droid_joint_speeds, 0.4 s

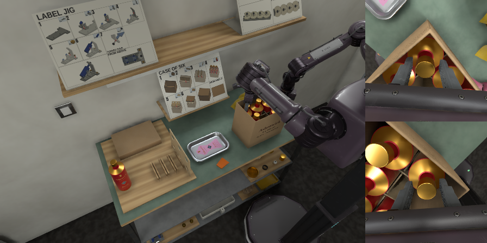R joints 112 20 -128 106 -56 12 38, 447 -86 238, 0 0 -100, -71 -70 0, 46. L joints 107 15 -126 84 -60 19 24, 535 90 239, 0 0 -100, 71 -71 0, 47. Torso joints 925. Base. Camera -182 837 1214, 61 -27 -75, -45 -89 -4

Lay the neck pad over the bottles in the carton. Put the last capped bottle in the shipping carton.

[0.18, 0.07, 0.11, 0.07, -0.13, 0.16, -0.04, 0.55, 0.17, 0.06, 0.08, 0.08, -0.14, 0.11, -0.02, 0.52, 0.000, 0.000, 0.000, 0.000]
